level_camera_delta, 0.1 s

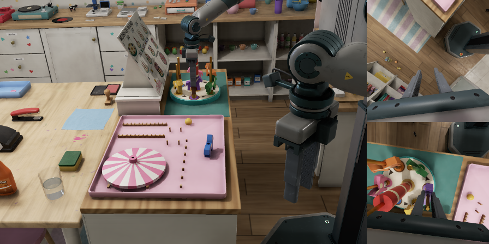R 10 705 1557, 0 100 0, -7 0 -100, 20. L 192 475 551, 0 100 0, 71 0 71, 42. Base. Camera 1570, -3 50 86, 100 5 0

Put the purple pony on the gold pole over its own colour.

R501500500500500500516 L500500500500500500500 B500500500
